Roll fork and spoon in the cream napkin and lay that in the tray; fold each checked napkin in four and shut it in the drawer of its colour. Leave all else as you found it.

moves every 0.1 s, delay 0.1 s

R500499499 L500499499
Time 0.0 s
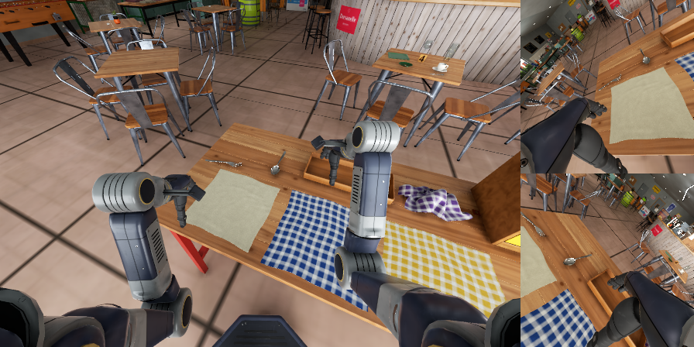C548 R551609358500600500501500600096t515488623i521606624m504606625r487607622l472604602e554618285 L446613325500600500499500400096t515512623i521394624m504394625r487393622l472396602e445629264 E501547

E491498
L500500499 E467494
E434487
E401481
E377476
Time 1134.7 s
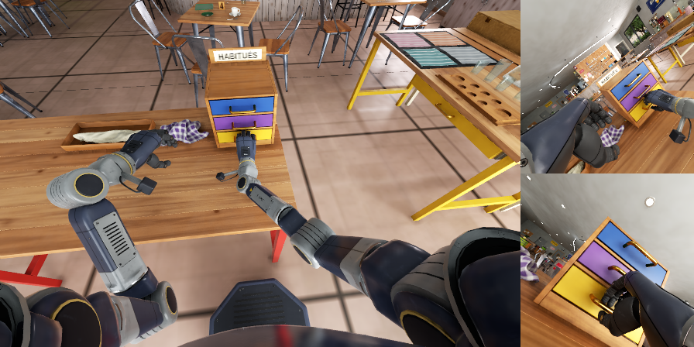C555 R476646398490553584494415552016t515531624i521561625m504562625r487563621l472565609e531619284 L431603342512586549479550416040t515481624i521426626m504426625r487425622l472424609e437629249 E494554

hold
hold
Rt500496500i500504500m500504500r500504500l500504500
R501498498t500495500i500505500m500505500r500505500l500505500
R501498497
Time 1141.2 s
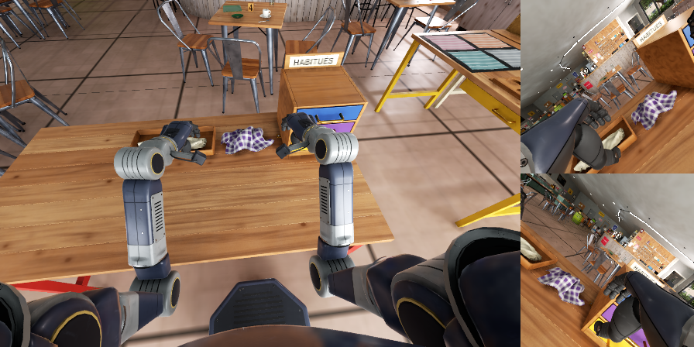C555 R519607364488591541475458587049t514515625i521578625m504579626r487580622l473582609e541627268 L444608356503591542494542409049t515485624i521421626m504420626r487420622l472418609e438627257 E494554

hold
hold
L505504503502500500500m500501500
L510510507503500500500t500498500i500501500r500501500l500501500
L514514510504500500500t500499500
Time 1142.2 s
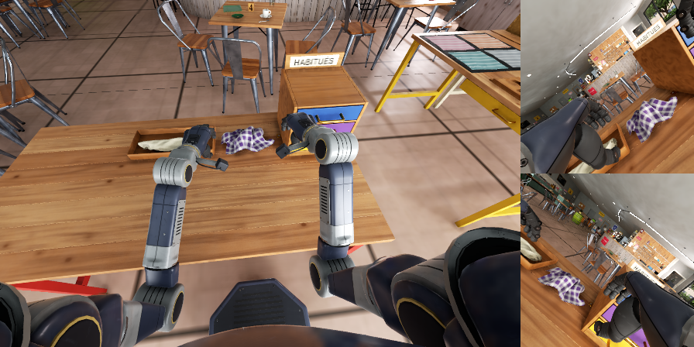C555 R519607364488591541475457587049t514515625i521578625m504579626r487580622l473582609e541627268 L457619366503585553494553415047t515484624i521423626m504422626r487422622l472420609e441629251 E494554

L522521516507500499500t500495500i500503500m500502500r500501500
L522521517507500499500t500500501i500501500m500501500r500501500l500501500
L522522517507500500500t500496500i500503500m500502500r500501500
L521521517507500500500t500501500i499500500r500501500l500501500
L520521516506500499500r500501500
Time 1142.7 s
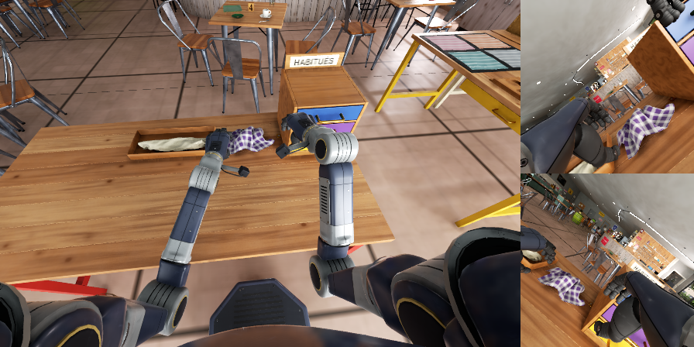C555 R519607364488591541475457587049t514515625i521578625m504579626r487580622l473582609e541627268 L468631377504578563495563423041t515481625i521425626m504424626r487423622l472421609e443629252 E494554

L518521515506500499500t500501500r500502500l500502500
L516519515505500499500r500501500
L514518514504500500500t500499500i501501500m500501500r500501500
L510516513503500500500
L507515512
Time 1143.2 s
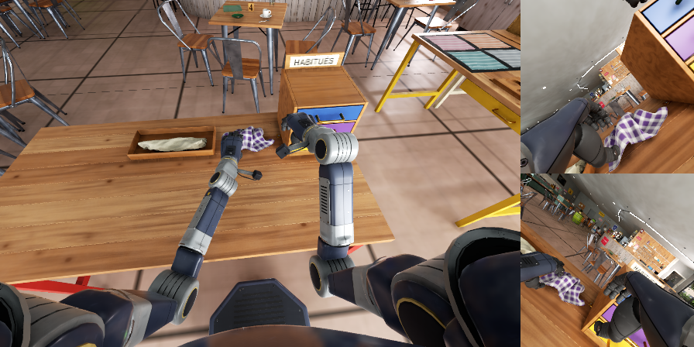C555 R519607364488591541475457587049t514515625i521578625m504579626r487580622l473582609e541627268 L477642385504572569495569428041t515482625i521425626m504425625r487425622l472423609e449627257 E494554

L504513511
L502513510
L502513510
L502512509
L501511509
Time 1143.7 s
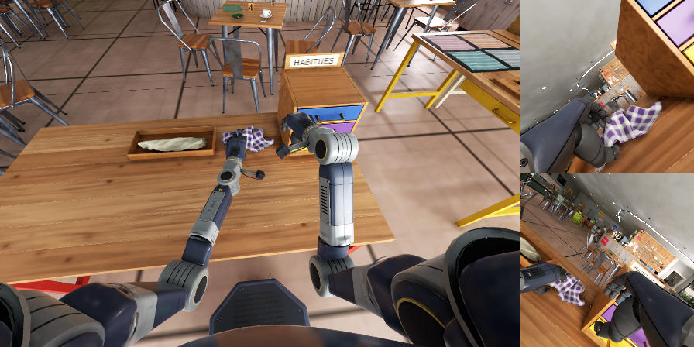C555 R519607364488591541475457587049t514515625i521578625m504579626r487580622l473582609e540627268 L479650392505572569495569428041t515481625i521426626m504426625r487425622l472423609e453625263 E494554

L500510508
L500508506
L500504504
L499502502
L500500500
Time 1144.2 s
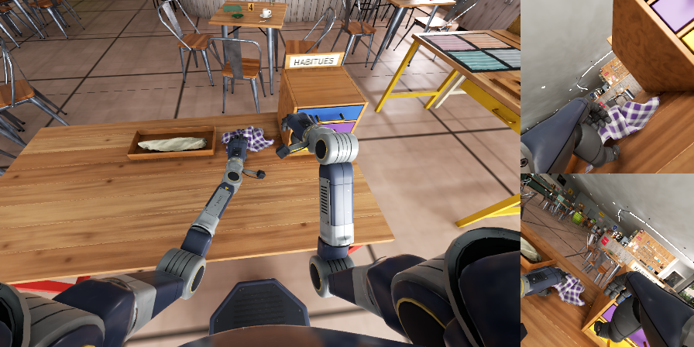C555 R519607364488591541475457587049t514515625i521578625m504579626r487580622l473582609e541627268 L479654395505572569495569428041t515481625i521426626m504426625r487425622l472423609e450623268 E494554

hold
hold
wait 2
L499498498
hold
L500498499
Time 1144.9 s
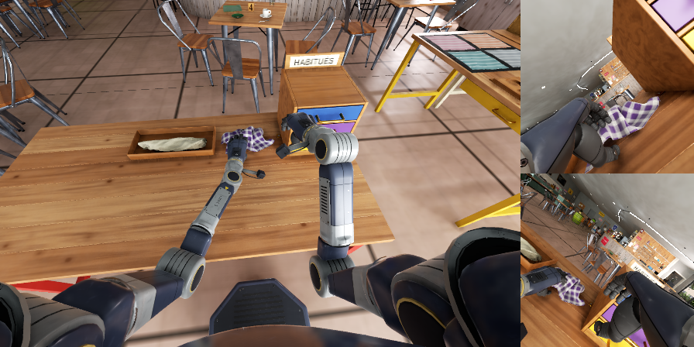C555 R519607364488591541475457587049t514515625i521578625m504579626r487580622l473582609e541627268 L478654395504572569495569428041t515481625i521426626m504426625r487425622l472423609e450623267 E494554

hold
hold
L500497501t500504500i500496500m500496500r500496500l500496500
L499494504
L499492507t500511500i500488500m500488500r500489500l500488500
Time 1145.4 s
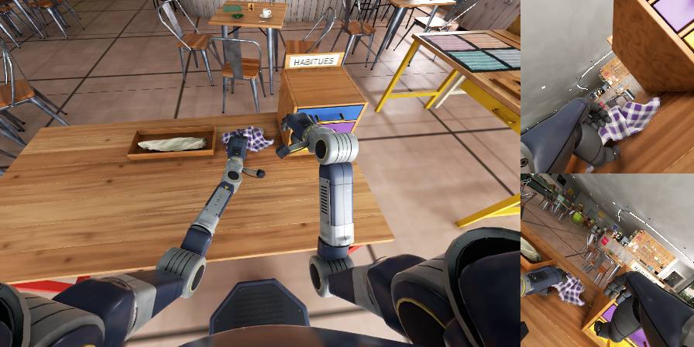C555 R519607364488591541475457587049t514515625i521578625m504579626r487580622l473582609e541627268 L478652396504572569495569428046t515484625i521423626m504423626r487422622l472420609e451623268 E494554

L499493507t500503500i500497500m500497500r500498500l500497500
L499494507t500509500i500491500m500491500r500491500l501493499
L499494508t500512500i500489500m500489500r500489500l501492497
L499497508l501492498
L498499508l500495498
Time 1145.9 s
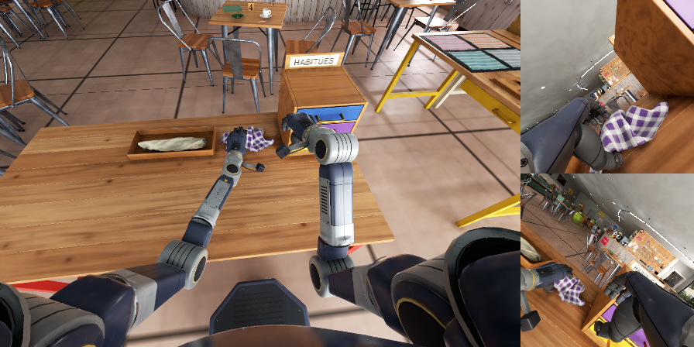C555 R519607364488591541475457587049t514515625i521578625m504579626r487580622l473582609e541627268 L478650401505572569495569428076t515499625i522407626m504408626r487407622l473407608e451621273 E494554

L498499508
L498499508
L497500508l499497499
L497499507
L498499505
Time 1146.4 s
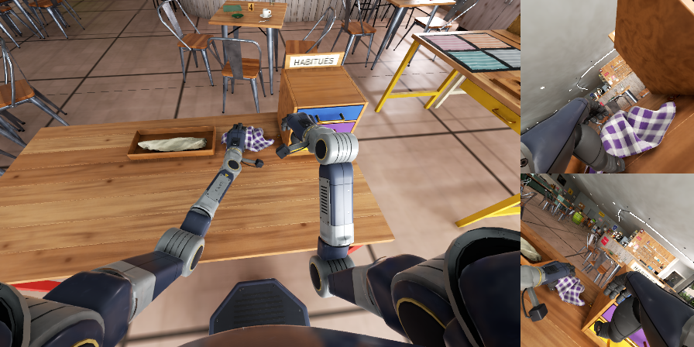C555 R519607364488591541475457587049t514515625i521578625m504579626r487580622l473582609e541627268 L477651406504572569495569428080t515501625i522406626m504406626r487406622l472405607e449617279 E494554

L499499504
hold
L499498500
hold
hold
L500500497t500497500i499502500m500504500r500504500l500504501
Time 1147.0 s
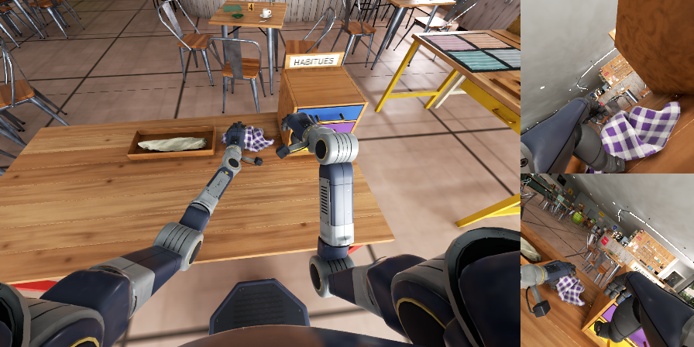C555 R519607364488591541475457587049t514515625i521578625m504579626r487580622l473582609e541627268 L476651407504572569495569428080t515501625i522406626m504406626r487406622l472404607e448616280 E494554

L500501496t500492500i499507500l500504502
L499502495t500495500i500508500m500505500r500505500l500502501
L499503495t500494500m500508500r500508500l500508501
L499503495m500505500r500505500
L499503495t500493500i500507500m500508500r500507500l500507501
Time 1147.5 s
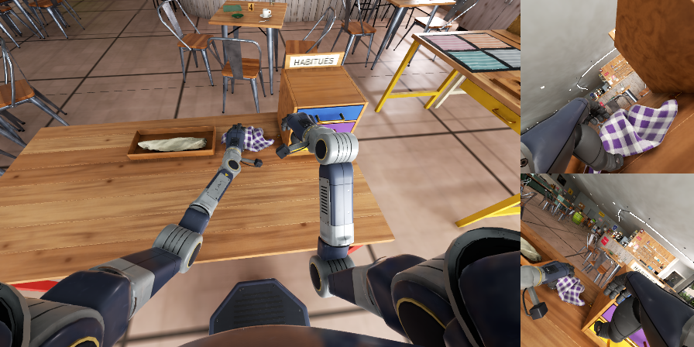C555 R519607364488591541475457587049t514515625i521578625m504579626r487580622l473582609e541627268 L476652406504572569495569428065t515494625i521414626m504414626r487414622l472412609e448617279 E494554

L499503495t500490500i500509500r500505500l500505500
L499503496t500490500i500510500m500509500r500508500l500506500
L499502497t500492500i500505500m500505500r500505500
L499502497t500494500i500506500m500506500r500505500l500505500
L500502496i500506500m500506500r500505500l500505500
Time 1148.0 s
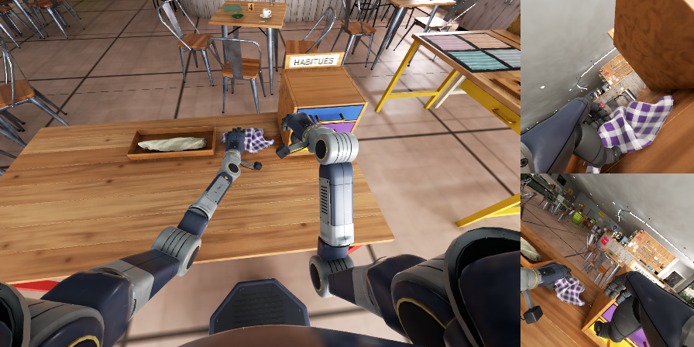C555 R519607364488591541475458587049t514515625i521578625m504579626r487580622l473582609e541627268 L476654404504572569495569428043t515481625i521424626m504423626r487422622l472421609e447618278 E494554

L500501496t500496500i500507500r500505500l500506500
L500501497t500496500i500506500m500506500r500505500l500505500
L499502497t500496500i500507500m500506500r500506500l500505500
L499502497t500495500m500506500r500506500l500505500
L500502497t500495500i500507500m500506500r500506500l500505500
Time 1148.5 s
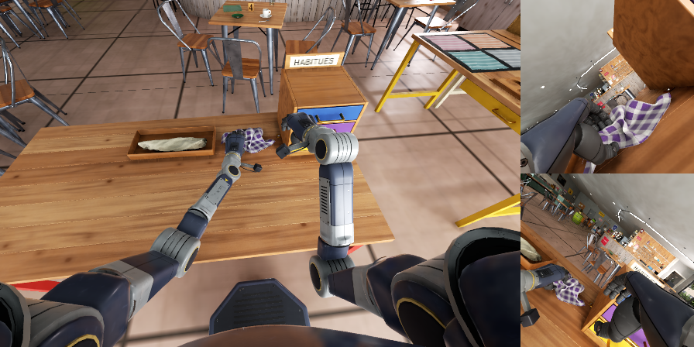C555 R519607364488591541475457587049t514515625i521578625m504579626r487580622l473582609e541627268 L475655403504572569495569428026t516475625i521434626m504433626r487431622l472430609e446618277 E494554

L500502497t499495500m500506500r500506500l500505500
L500502497t499495500i500506500m500506500r500506500l500505500
L500501496t500496500m500506500r500506500l501505500
L499501496t500496500i500507499m500506499r500506500l501505500
L499501497t500496500i500508499m500506499r500506500l500505500
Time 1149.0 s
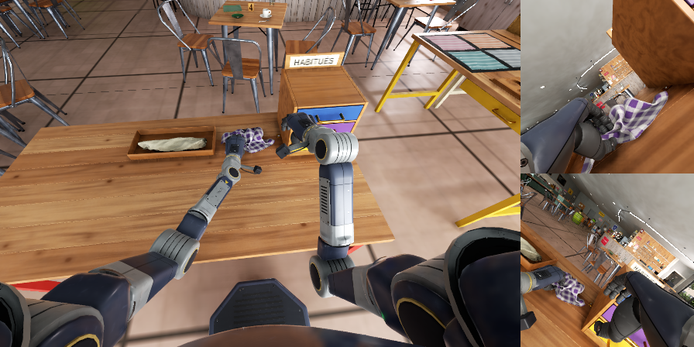C555 R519607364488591541475457587049t514515625i521578625m504579626r487580622l473582609e541627268 L476657402504572569495569428010t515466624i521442626m504442626r487440622l472437609e446619276 E494554

Lt500496500m500506500r500506500l500505500
L500500498t500495500i500506499m500505500r500506500l500505500
Lt500495500i500505499m500505500r500506500l500505500
Lt500494500i500505499m500506500r500506499l500505500
Lt500492499m500506499r500505499l500505500
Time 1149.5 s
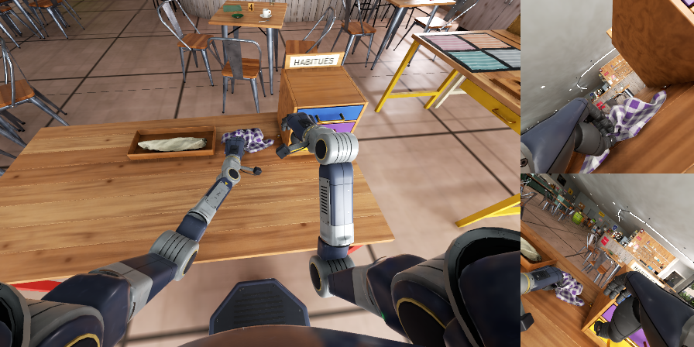C555 R519607364488591541475457587049t514515625i521578625m504579626r487580622l473582609e541627268 L475657401504572569495569428000t515463625i522448626m504448626r487449622l472445609e445619276 E494554

Lt500490497i499505498m500503498l500505500
Lt502478492i498512495m500507496
Lt504467485i497518492m501510494
Lt504464483i497520491m501512494
hold
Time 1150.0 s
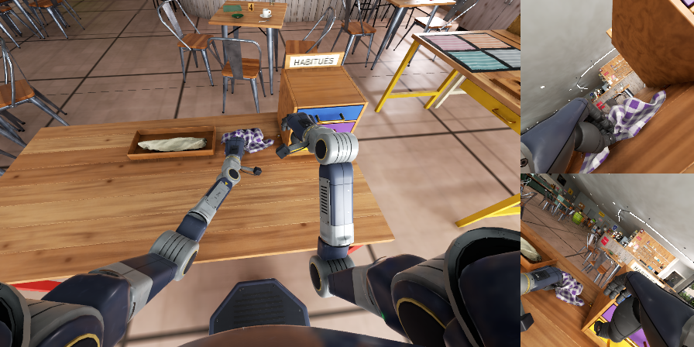C555 R519607364488591541475458587049t514515625i521578625m504579626r487580622l473582609e541627268 L475657401504572569495569428000t515461625i522449626m504449626r487453621l472451609e445619276 E494554

hold
hold
hold
L500495498
L500490497499500500500e510504493
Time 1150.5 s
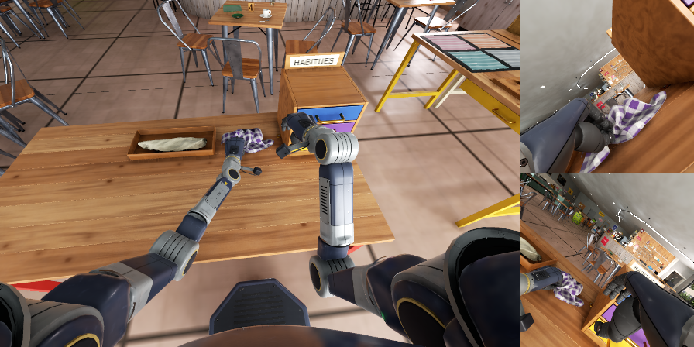C555 R519607364488591541475457587049t514515625i521578625m504579626r487580622l473582609e541627268 L475657401504572569495569428000t514460625i522449626m502450626r487453621l472451609e446619276 E494554

L501487496497500500500e517505489
L501485495497500500500e522504489
L500486496498500500500e521501491
L500490496
L499491497499500501500
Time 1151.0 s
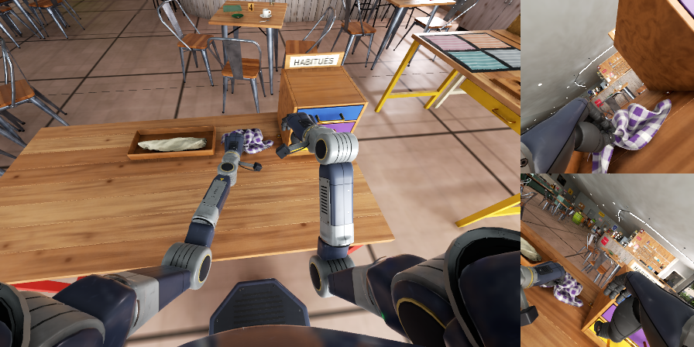C555 R519607364488590541475457587049t514515625i521578625m504579626r487580622l473582609e540627268 L476651400505575566495566425000t514460625i522449626m502450626r487453621l472451609e455621270 E494554

L498490497
L499489497498500501500
L500493497
L501497497499501500500
hold
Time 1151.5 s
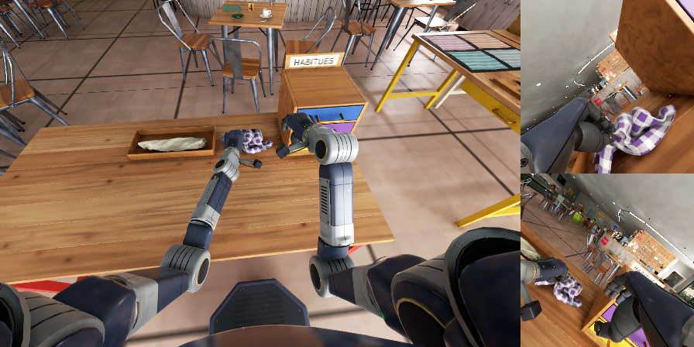C555 R519607364488591541475457587049t514515625i521578625m504579626r487580622l473582609e541627268 L476647398504576564495565424000t514460625i522449626m502450626r487453621l472451609e453622270 E494554

hold
hold
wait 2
R504498497500500501500 L499496496
R508498494499499503500r500499500l500499500 L499493493
R511498493498499504500 L500490491499500500500
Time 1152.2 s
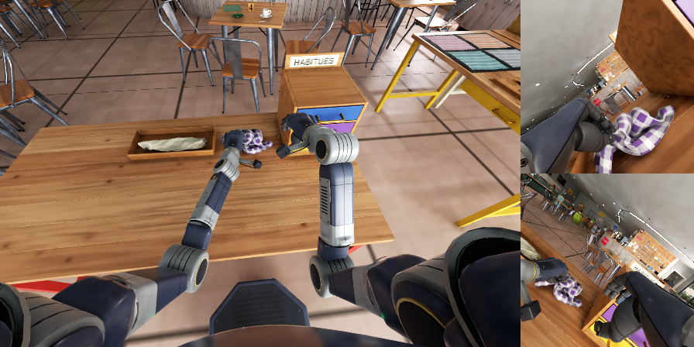C555 R520607364487590540475457587049t514515625i521578625m504579626r487580622l473582609e541627267 L476647397504576564495565424000t514460625i522449626m502450626r487453621l472451609e451623269 E494554

R513497493498500504500m500499500 L501489489
R514497492498499504500 L500489488499500500500
R515497491498499505500t501501500 L500488488499500500500
R517496490498499505500 L501487487499500500500
R518496490498499505500r500499500l500499500 L501486486499500500500
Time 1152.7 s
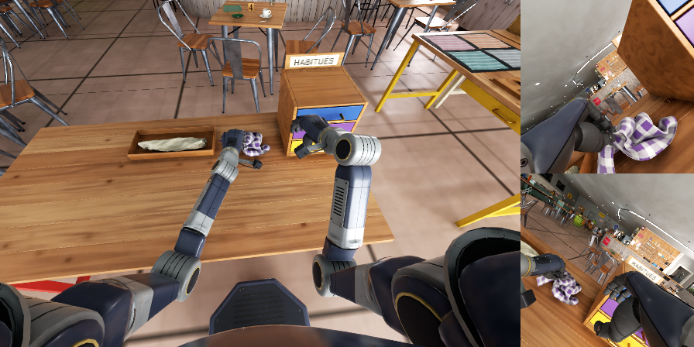C555 R527606360478591537477459588048t515515625i521578625m504578626r487579622l473581609e543627267 L476641392504578563495563423000t514460625i522449626m502450626r487453621l472451609e447625265 E494554

R517496490498499506500i500499501 L501485486
R516496491498499506500t500501500i500500501m500499500 L500485487499500500500
R515496492497499505500i500499500 L500485488
R514496492497499505500 L500484488
R512497493497499506500 L500483488
